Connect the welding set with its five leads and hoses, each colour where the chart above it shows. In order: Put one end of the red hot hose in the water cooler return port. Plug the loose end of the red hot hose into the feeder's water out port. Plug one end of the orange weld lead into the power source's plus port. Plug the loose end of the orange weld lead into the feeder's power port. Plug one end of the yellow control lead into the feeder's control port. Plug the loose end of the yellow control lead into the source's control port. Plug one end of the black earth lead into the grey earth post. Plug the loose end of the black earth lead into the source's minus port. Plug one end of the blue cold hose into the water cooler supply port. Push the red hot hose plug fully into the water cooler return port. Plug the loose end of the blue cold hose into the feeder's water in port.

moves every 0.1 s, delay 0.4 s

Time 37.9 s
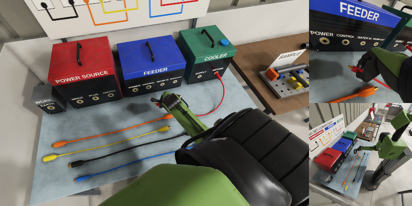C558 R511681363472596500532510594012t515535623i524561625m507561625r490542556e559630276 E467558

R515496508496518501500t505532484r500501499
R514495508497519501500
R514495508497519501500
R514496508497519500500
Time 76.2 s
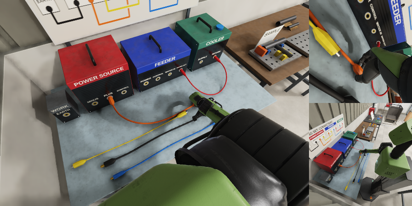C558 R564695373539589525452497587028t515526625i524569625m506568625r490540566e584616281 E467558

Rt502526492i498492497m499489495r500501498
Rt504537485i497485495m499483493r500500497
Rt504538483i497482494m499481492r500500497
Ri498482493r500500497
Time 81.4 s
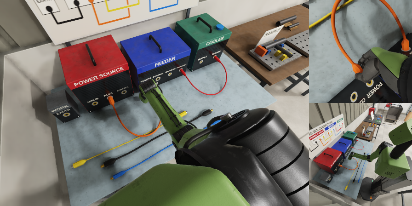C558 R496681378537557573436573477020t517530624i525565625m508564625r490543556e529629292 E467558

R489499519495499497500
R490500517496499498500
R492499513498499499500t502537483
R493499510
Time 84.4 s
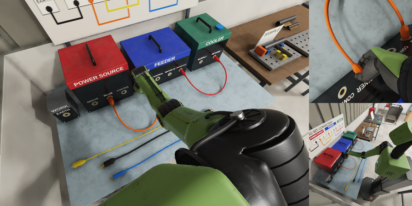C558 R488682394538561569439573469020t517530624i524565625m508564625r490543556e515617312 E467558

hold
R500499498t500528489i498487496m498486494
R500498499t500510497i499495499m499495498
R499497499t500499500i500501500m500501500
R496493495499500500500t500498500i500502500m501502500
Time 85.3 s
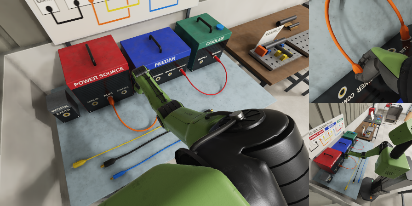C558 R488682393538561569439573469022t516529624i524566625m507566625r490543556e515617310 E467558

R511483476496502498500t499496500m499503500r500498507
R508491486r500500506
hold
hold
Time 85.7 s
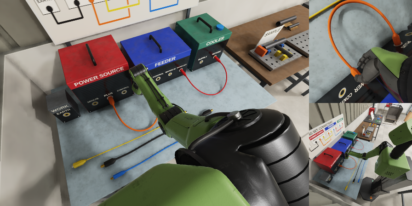C558 R488674385540564565440572466032t516524624i524572625m508571625r490542557e517621305 E467558

R501500501r500500501
hold
hold
B499500496
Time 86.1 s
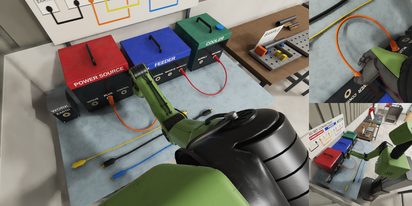C558 R490669378542566563440572464039t515520624i524573625m507573625r490540565e520624301 E467558

B495500483
B489500465
R502499499 B483501447
B480501434
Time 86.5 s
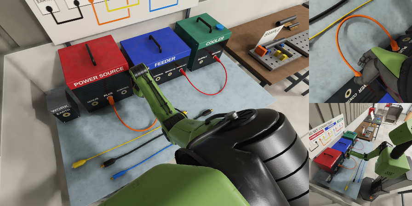C558 R490669378542566563440572464039t515520624i524573625m507573625r490540566e520624301 E467558

R503499498 B479502427
R501500499500500500500 B480502429
B482502438
B486501453
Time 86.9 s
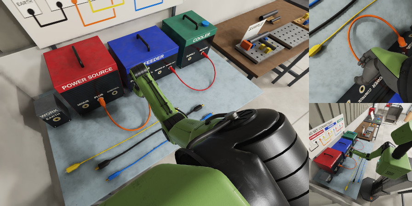C559 R491670378542566562441572464039t515520624i524573625m507573625r490540566e518624302 E467558

R498500500 B491501471
B498501485
R498500501 B504501482
B508500468
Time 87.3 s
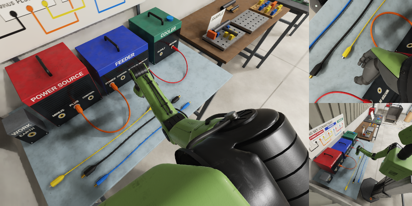C558 R491670378542566562441572465039t515520624i524573625m507573625r490540566e518624302 E467558

B511500453
B513500447
R502500500 B512500451
B509500462
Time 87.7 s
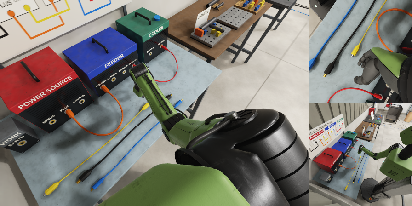C558 R491669378542566563440572465039t515520624i524573625m507573625r490540566e519624301 E467558

B505501480
R498499499
hold
hold
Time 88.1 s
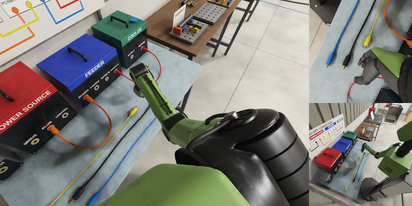C558 R491670378542566562440572464039t515520624i524573625m507573625r490540566e519624301 E467558

hold
hold
hold
hold
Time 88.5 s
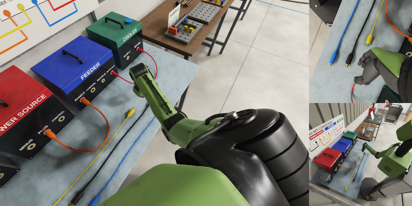C558 R490669378542566562440572464039t515520624i524573625m507573625r490540566e520624302 E467558

R498501498501503502500 B500500500
R496502496503506504500
R493503494504509507500
R491504492505512509500
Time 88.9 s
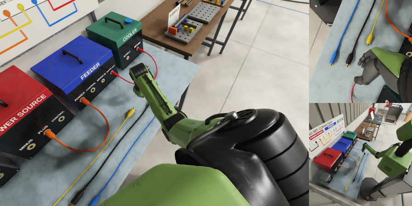C558 R490669378542566562440572464039t515520624i524573625m507573625r490540566e520624301 E467558

R490505492505513511500
R491505492505513511500
R491505492505513512500
R490505492504512512500
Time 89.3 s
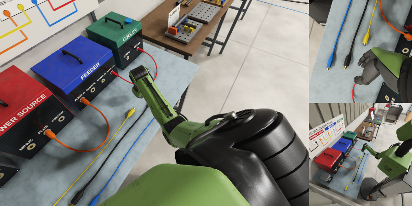C558 R488670376544566561432568474039t515520624i524573625m507573625r490540566e520625299 E467558

R490504492504512512500
R491504492504512512500
R491505492503512513500
R491505492503512513500
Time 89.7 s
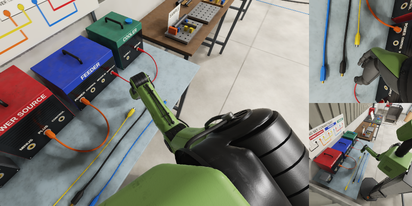C558 R484673373544570557418557494039t515520624i524573625m507573625r490540566e522628293 E467558

R491504492503512513500
R492505491502511513500
R491504492502511514500
R491504492502511514500t500501500
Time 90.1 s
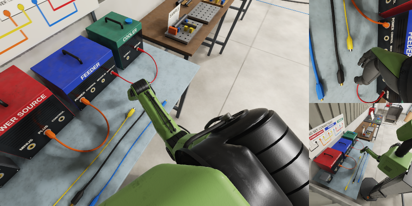C558 R480675370540575553409541512039t515520624i524573625m507573625r490540566e523631287 E467558

R492505492501511514500
R492505492501510514500
R491505492501510515500
R490505491500510515500
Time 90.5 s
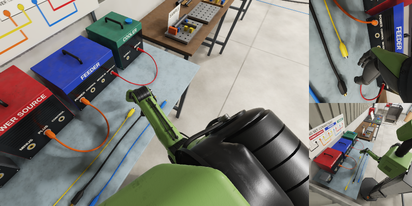C558 R476676367533581549407521529039t515520624i524573625m507573625r490540566e525633281 E467558

R486508487498509514500
R483510483498507513500
R482510483498503509500
R485508486498500504500
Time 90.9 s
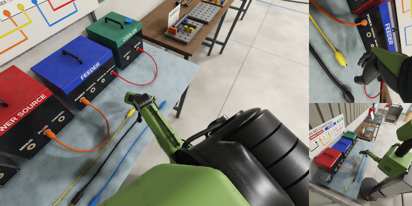C558 R472678363523586545410501543038t516520624i524573625m507573625r490540566e527634275 E467558

R491504492
hold
hold
hold
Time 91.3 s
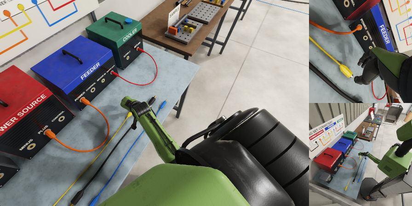C558 R465682357512590541415488551038t516520624i524573625m507573625r490540566e525635269 E467558

R499510499499499499500
R498520499498499498500
R498523500498499498500
R499520501
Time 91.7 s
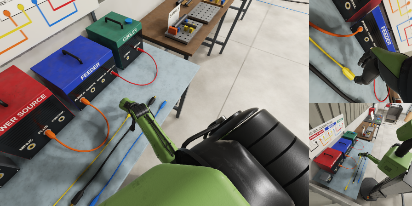C558 R464683356511591541414488550038t516520624i524573625m507573625r490540566e524635268 E467558

R500516500499500499500
R500512499498500499500
R500507500
hold
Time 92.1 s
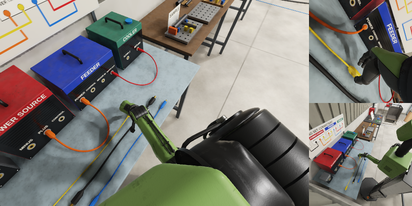C558 R463691356513591539414491549038t516520624i524573625m507573625r490540566e523634269 E467558

hold
Rt500504500i500496500m500496500
Rt500505500i500495500m500495500
Ri500495500m500495500
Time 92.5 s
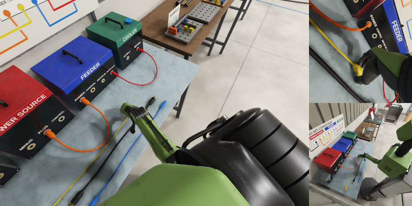C558 R463695356514592537414493550038t515521624i524573625m507573625r490540566e522634271 E467558

Rt500504500i500495500m500495500
Rt500504500i500495500m500495500
Rt500504500i500495500m500495500
Rt500504500i500495500m500495500
Rt500501500i500499500m500499500
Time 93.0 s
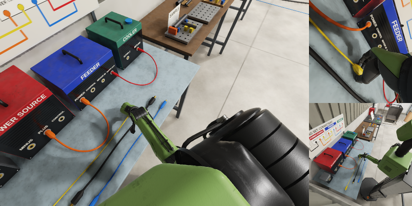C558 R463695356514592537413493550029t515525624i524569625m507569625r490540566e522634271 E467558

Rt501515496i499493498m499494497r500500499
Rt503529489i497487495m499488494r500500497
Rt504539482i497481492m499482491
Rt504537483r500500497
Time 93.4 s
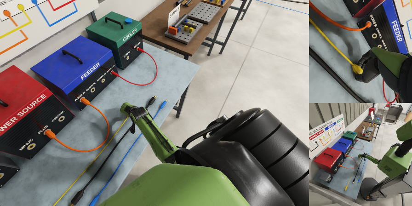C558 R463695356514592537414493550022t515527625i524564626m507564626r490540566e522634271 E467558

Rt504534485i497482493m499483492r500500497
Rt503527490i497487496m499487495
Rr500501497
R500498500
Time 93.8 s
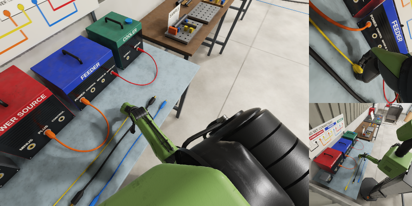C558 R463695356514592537414493550018t515530624i524563625m507563625r490540563e522634271 E467558

R501491499501500501500i498486495r500501497
R504482497502500501500
R513478489503500501500
R523478482503501500500r500501499
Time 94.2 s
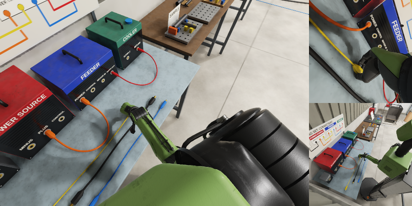C558 R463695356514592537413493550018t515530624i523563625m507563625r490541559e522634271 E467558

R526480481502501500500t503529489i498485495m499486494
R521484485502501500500t504532487i498483494m499484493r500501499
R512492491t504535484i498481493m499482492
Rt504534485i498482493m499483492
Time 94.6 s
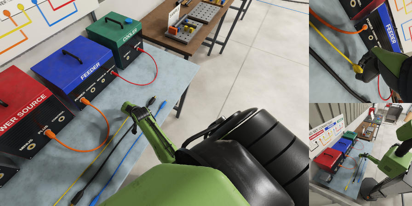C558 R467688352513591540414491550018t515530624i523563625m507563625r490542557e525635266 E467558

Rt503527489i498486495m499487494
hold
hold
hold
